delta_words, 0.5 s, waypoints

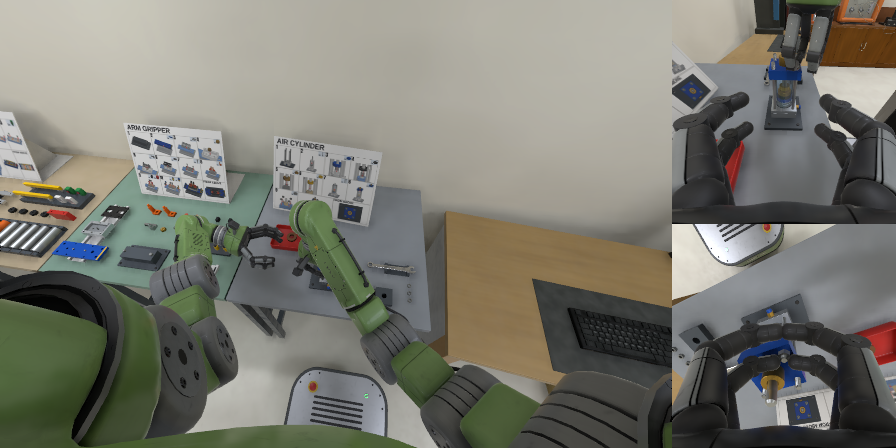R -54 680 325, 0 100 0, -87 0 49, 0, tips 18 -7 130, 18 5 130, -18 12 130, -18 -12 131. L -192 671 387, 96 26 -14, -14 0 -99, 72, tips 18 44 147, 18 -44 147, -18 -43 147, -18 44 146. Base. Camera 831, 0 81 59, 100 0 0

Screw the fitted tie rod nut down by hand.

R left 9 down 1 away 13 cw 51t500507496i500489493m500487493r500512494 L away 1 close 1t500500500i500500500m500500500r500500501 B500500500
